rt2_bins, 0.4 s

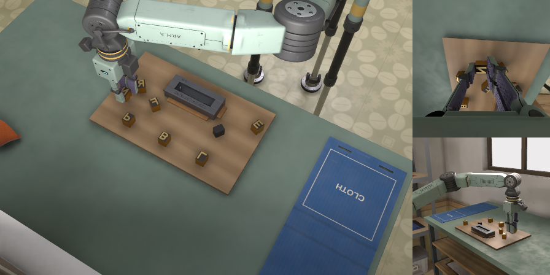R 613 -436 58, 0 0 -100, -96 29 0, 23. Camera 1175 -147 926, -48 -8 -88, -18 98 1

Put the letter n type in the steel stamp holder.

0 128 128 141 128 128 169 215
